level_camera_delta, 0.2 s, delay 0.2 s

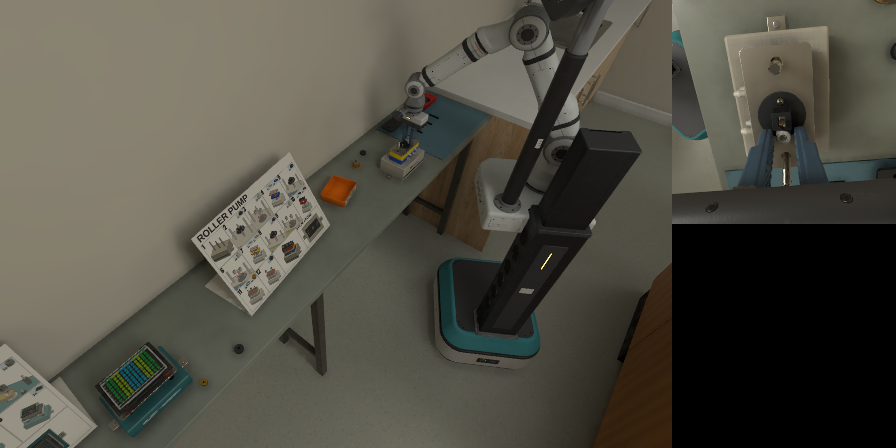R 274 949 1258, 0 100 0, -77 0 64, 19. Base. Camera 1947, 0 75 66, 100 0 0

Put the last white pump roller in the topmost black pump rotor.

R504454517500491500505 B500500500
